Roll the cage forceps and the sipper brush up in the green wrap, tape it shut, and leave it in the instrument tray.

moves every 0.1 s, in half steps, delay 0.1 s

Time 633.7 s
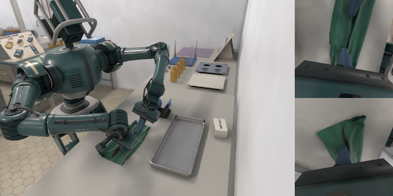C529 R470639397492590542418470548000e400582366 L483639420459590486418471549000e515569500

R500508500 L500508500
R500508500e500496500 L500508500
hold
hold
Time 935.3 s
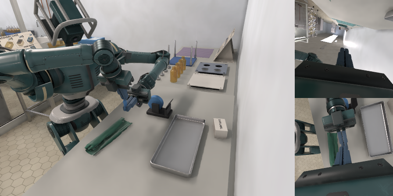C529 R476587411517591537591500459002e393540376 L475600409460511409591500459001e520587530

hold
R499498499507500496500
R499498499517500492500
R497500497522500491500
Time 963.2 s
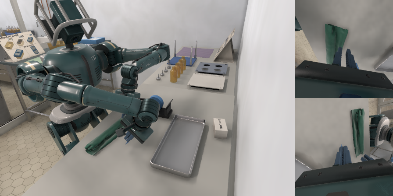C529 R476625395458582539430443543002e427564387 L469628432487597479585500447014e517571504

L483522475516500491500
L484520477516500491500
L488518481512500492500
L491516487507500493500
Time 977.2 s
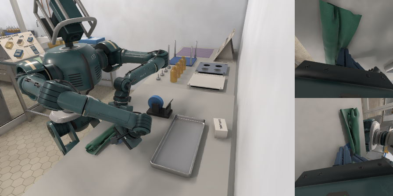C529 R461639407442570542441428537002e425568383 L461639423484594469585497447002e516578499

L501504499
L501506499
L501506501500500500515
L501504501500500500505
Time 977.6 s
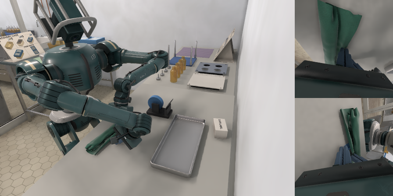C529 R461639407442570542441428537002e425568383 L462640423484594469585496447002e516579499

L501500499500500500507
L501500499
L501500499500500500503
hold
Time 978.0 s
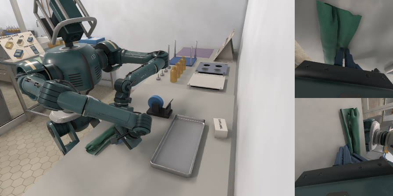C529 R461639407442570542441428537002e425568383 L462640423484594469585496447010e516579499

L501500499500500500504
hold
hold
L500496500497500503500
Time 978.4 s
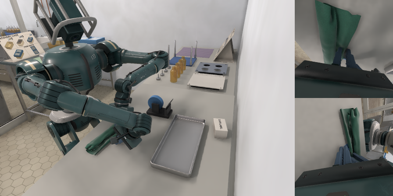C529 R461639407442570542441428537002e425568383 L462640423484594469585496447014e516579499

L501492501496500504500
L501488501496500504500
L500488500494500503500
L499488499494500503500
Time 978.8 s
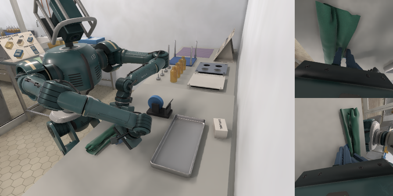C529 R461639407442570542441428537002e425568383 L462638423482592466585497447014e516579502

L500490500494500503500
L500490500496500504500
L499492501496500504500
L499494501
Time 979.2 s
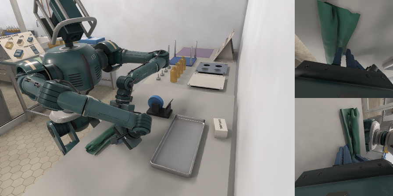C529 R461639407442570542441428537002e425568383 L462636423480590462585497447014e517580504

hold
hold
hold
L496498493496498504496
L489496485493494507500
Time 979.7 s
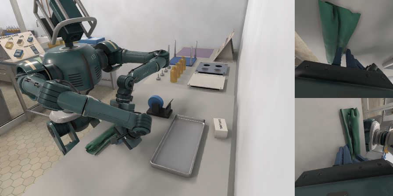C529 R461639407442570542441428537002e425568383 L462636423479590462585497447014e517580504

L485496484490492507500
L485496484490492507497
L488496484491492508500
L487496482491492508497
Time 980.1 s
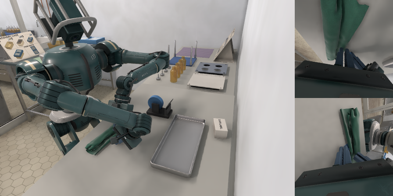C529 R461639407442570542441428537002e425568383 L459635419477586454588498453005e517582504

L488496484490492507500
L488496484490492507500
L491500484
L491506484
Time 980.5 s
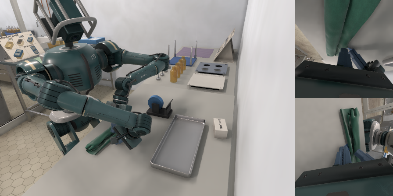C529 R461639407442570542441428537002e425568383 L457634416476582448590499457000e517585503

L492508483
L494508484e495498486
L494506484
L492506485
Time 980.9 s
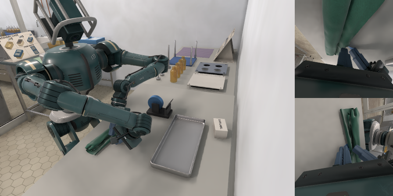C529 R461639407442570542441428537002e425568383 L455635412476582447590499457000e515585499

L495508491
L499508496
L501510499
L500510500
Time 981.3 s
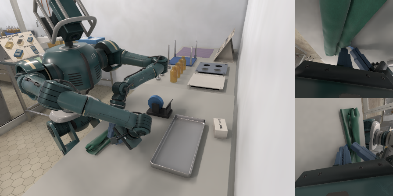C529 R461639407442570542441428537002e425568383 L454637411476582447590499457000e515586498

L501508501
L500508503
L499508501
L500506500
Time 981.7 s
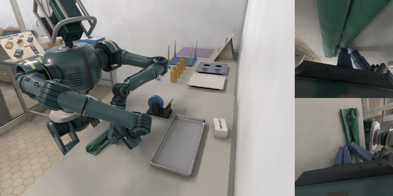C529 R461639407442570542441428537002e425568383 L454639411476582447590499457000e514587498

L501504499
L501506499
L500506500
L500506500
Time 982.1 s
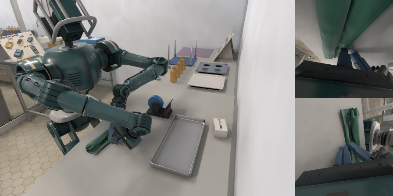C529 R461639407442570542441428537002e425568383 L454640411476581447590499457000e514588498

L500506500
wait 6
L500502500
L500500500
L500496500
L500492500
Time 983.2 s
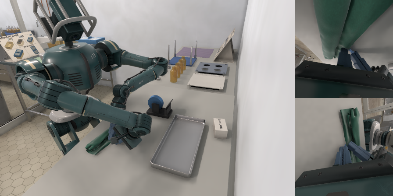C529 R461639407442570542441428537002e425568383 L454640411476582448590499457000e514588498

L499494496
L496498493
L495500491
L495500491
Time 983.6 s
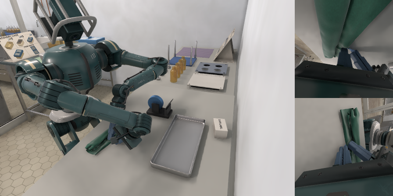C529 R461639407442570542441428537002e425568383 L454639410476582448590499457000e514587497

L496502496
L499506499
L499508501
L500508500
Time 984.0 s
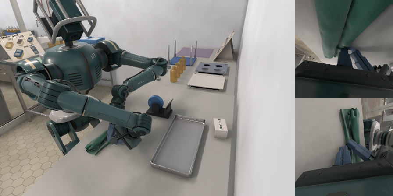C529 R460639407442570542441428537002e425568383 L453640409476581447590499457000e514588496

L500506500
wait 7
L500502500
L500500500
L500496500
L500494500
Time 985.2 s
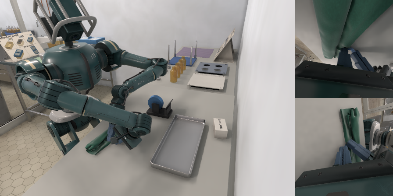C529 R461639407442570542441428537002e425568383 L453640409476582447590499457000e514588496

L503494503
L505496509
L508498512
L508498512
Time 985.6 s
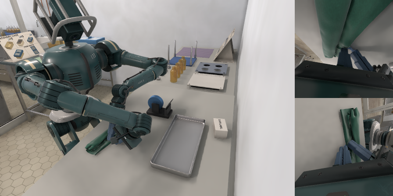C529 R461639407442570542441428537002e425568383 L454639410476582447590499457000e514587498

L507498510
L507498510
L504502507
L503506503
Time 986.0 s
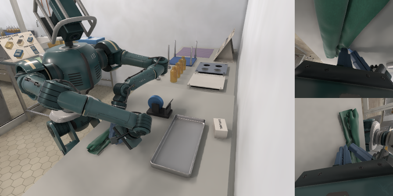C529 R461639407442570542441428537002e425568383 L456639413476582447591499457000e515587500

L500508500
L500506500
L499506501
L500508500
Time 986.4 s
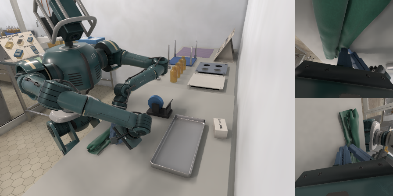C529 R461639407442570542441428537002e425568383 L456640413476582447590499457000e515588500

L500506500
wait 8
L500498503
L501492504
L500484506e504484502
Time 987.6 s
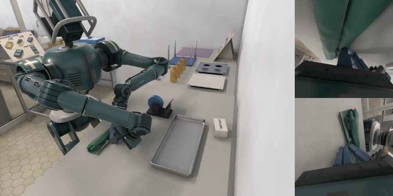C529 R461639407442570542441428537002e425568383 L456640413476582447590499457000e515588501

L500482506
L499484511499500501500
L499486520
L499490525499502501500
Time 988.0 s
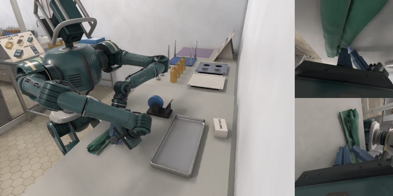C529 R461639407442570542441428537002e425568383 L456636415475581447591500457000e517586503

L500488524499502501500
L500488524497502503500
L500488524497502503500
L499490525497504500500
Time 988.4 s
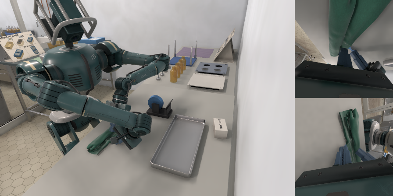C529 R461639407442570542441428537002e425568383 L456634420474580446590500456000e518585508

L500490524497502500500
L499494517
hold
hold
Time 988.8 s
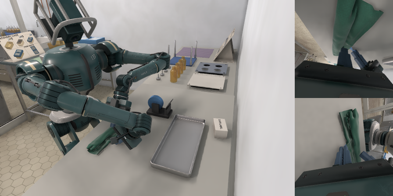C529 R461639407442570542441428537002e425568383 L455632424473579445589499455000e519585512

hold
R499496501499500496500
R497492503496500493500
R494488503495502491500
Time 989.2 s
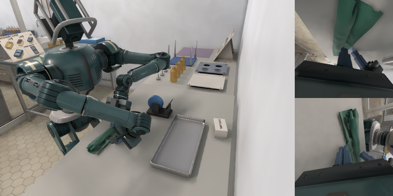C529 R460638407444572541439430537002e423566383 L455632424473579445589500455000e519585512

R497490503496502493500
R497490503495500491500e482486486
R497490503495500491500e480490483
R496490501496500490500
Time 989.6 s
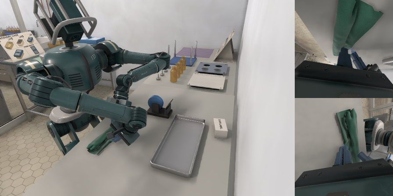C529 R460636408449577539435436540002e420563380 L456632424473579445589499455000e519584512

R496490501495500491500
R494490503495500491500
R493488504495502491500
R491490505496502490500
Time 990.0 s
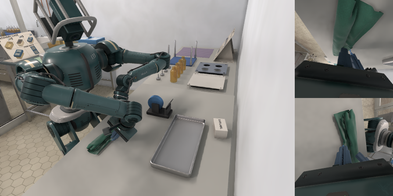C529 R458634409454581536431442543002e416559378 L455632424473579445589500455000e519584512

R493490504496500490500
R491492505498500491500
R491492505495502491500
R490490504495502491500
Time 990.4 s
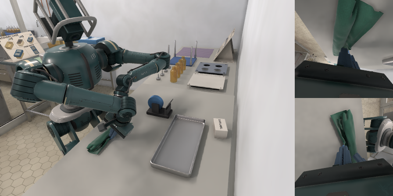C529 R456632410461586534427449545002e411555376 L455632424473579445589500455000e519584512

R490490504496500493500
R494494503497500494500
hold
hold
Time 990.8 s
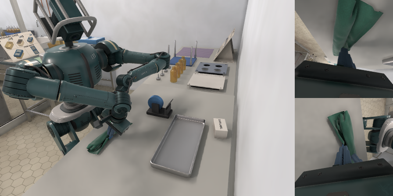C529 R455631410464588532425452546002e409553375 L455632424473579445589499455000e519584512

hold
L488500505499502501500
L476500509497502503500
L470500511497502503500
L468500510496502501500
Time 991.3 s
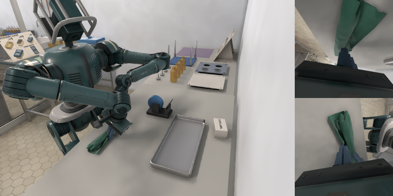C529 R455631410464587532425452546002e409553375 L452632425472578444589500455000e519585511

L468502510496502501500
L467502511497502503500
R497500503500500497500 L470500511497502503500
R493498504497500494500 L471502510496504501500
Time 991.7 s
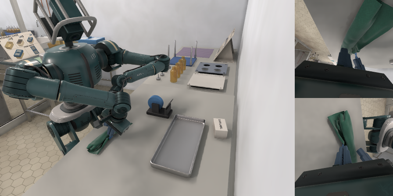C529 R455631410464587532425452546002e408553375 L446633428470576443588500453000e518588509

R490496504496500493500 L476508503496504501500
R490498504496500493500 L479514498497502503500
R491498502495500494500 L483516494497502503500
R493498504495500494500 L486516494497502503500
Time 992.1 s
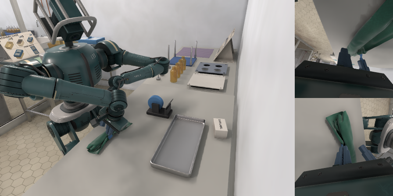C529 R453630411468590530423457547002e405550374 L441634428468574441588500452000e517592507

R491496505496500493500 L492514494
R491496505495500491500 L496512496
R493496504496500493500 L500510494
R493496504496500493500 L502510496
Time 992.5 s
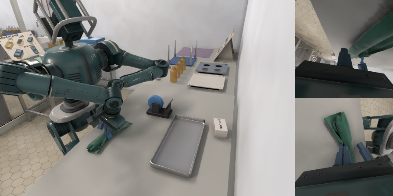C529 R452630412473593527421463549002e402548374 L439637427466573441587500451000e516594506

R490498504496500493500 L502512496
R488500505495500491500 L500510497
R491502505496500493500 L500506497
R491502505496500493500
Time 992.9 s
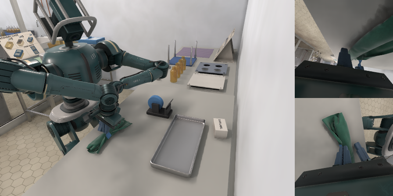C529 R450629413478595524419469550002e399546373 L440639426467573441587500451000e516596506

R491504505495500494500
R491502505493500493500
R490502504495500491500
R490502504496500493500
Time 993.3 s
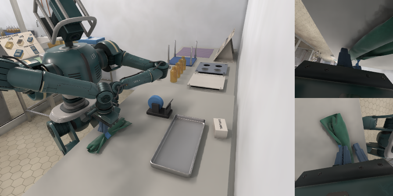C529 R448630414484597520417476551002e396544373 L440639426467573441587500451000e516596506

hold
R499500501499500499500
hold
hold
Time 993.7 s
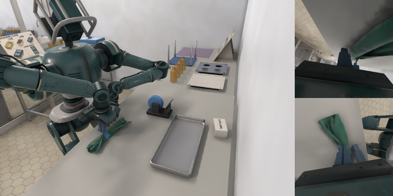C529 R447630415486597519417478551002e395543373 L440639426467573441587500451000e516596506

R496502501499500499500
R493504504497500497500
R490506504497500494500
R491506502497500494500
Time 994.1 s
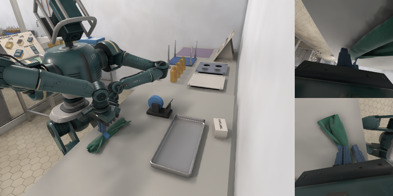C529 R446631415487598518417480551002e394542373 L440639426467573441587500451000e516596506

R491504502496500496500
R493504504496500496500
R493506504
R494506503499500496500
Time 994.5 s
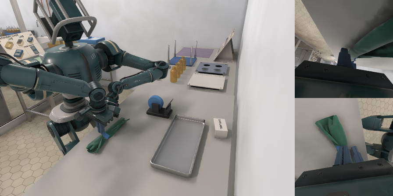C529 R444632416491598516416484552002e393542373 L440639426467573441587500451000e516596506

R494506503
R493506504497500497500
R494506503497500497500
R494506500497500497500
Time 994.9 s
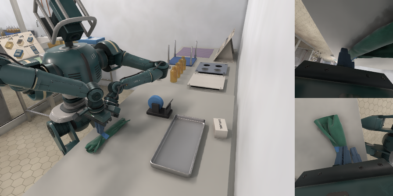C529 R443633416493599514416486552002e392541373 L440639426467573441587500451000e516596506

hold
hold
hold
hold
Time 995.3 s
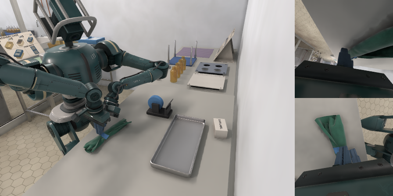C529 R442634416494599514416488552002e392541373 L440639426467573441587500451000e516596506

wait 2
R499502501496500498500
R497506503493500498500
R498508504492498500500e516484518
R498506504490498501500e519484521 Le501494499
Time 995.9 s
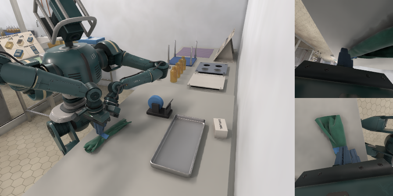C529 R442634417495599511416490553002e394539375 L440639426467573441587500451000e516596506

R500506503
R500504500
R500506500
R500504500
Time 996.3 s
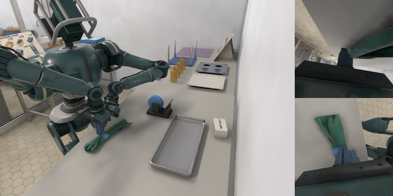C529 R442635417494600507415491552002e395538376 L440639426467573441587500451000e516595506

R500504500
R500504500
hold
hold
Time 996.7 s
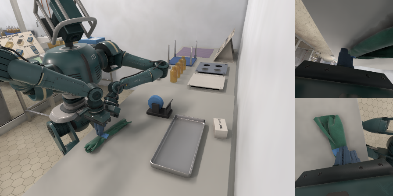C529 R442636417494600507415491552002e396539376 L440639426467573441587500451000e516595506

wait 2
R500504500
R500506500
R501506499
R501506499
R500508500
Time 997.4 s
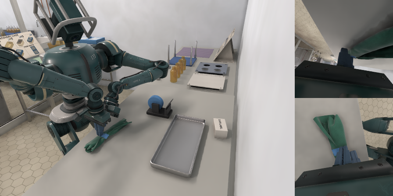C529 R442636417494600507415491552002e396539376 L440639426467573441587500451000e516595506

hold
hold
hold
R500506500
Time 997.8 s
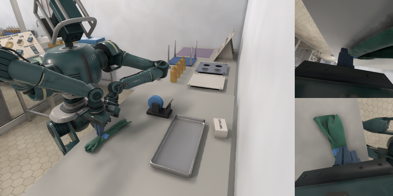C529 R442637417494600507415491552002e396539376 L440639426467573441587500451000e516595506

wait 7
R500504500
R500502500
hold
R500500500499500499515
R500500500499500499505
R499500501500500500503
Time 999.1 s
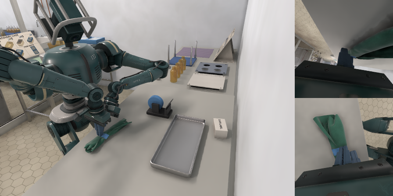C529 R442636417495600506415492552009e396539377 L440639426467573441587500451000e516595506

hold
R499500501500500500504
R497500500
R497500500500500500504
